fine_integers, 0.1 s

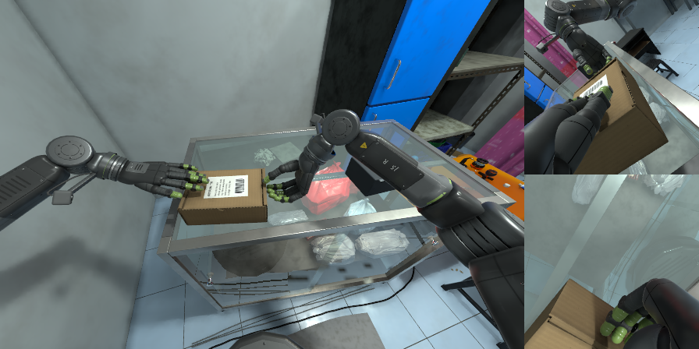R 509 47 78, -19 92 -34, 0 -35 -94, 14, tips 15 32 124, 21 61 125, 4 61 125, -12 62 121, -28 64 109. L 452 304 50, 10 -29 -95, -20 93 -30, 28, tips 55 -104 75, 26 -141 100, 5 -153 102, -17 -142 102, -40 -123 85. Base. Head 8 32. Camera 185 14 425, 71 12 -69, 14 -99 -3
50919,4749,7783,-19231,-1230,1812,1429,1486,3204,12430,2076,6130,12533,400,6136,12520,-1245,6203,12136,-2760,6393,10904,45202,30390,4955,-3222,30220,-4594,2839,5535,-10375,7457,2617,-14093,10026,459,-15335,10205,-1729,-14172,10158,-3968,-12288,8531,0,0,0,1393,5588

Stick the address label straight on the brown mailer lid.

50926,4734,7768,-19229,-1226,1817,1402,1483,3218,12429,2078,6164,12519,399,6119,12512,-1243,6137,12120,-2764,6421,10957,45618,29793,3711,-2938,30177,-4736,2826,5535,-10381,7449,2643,-14391,9627,451,-15350,10189,-1797,-14484,9747,-3939,-12262,8522,-1,7,-2,1395,5587
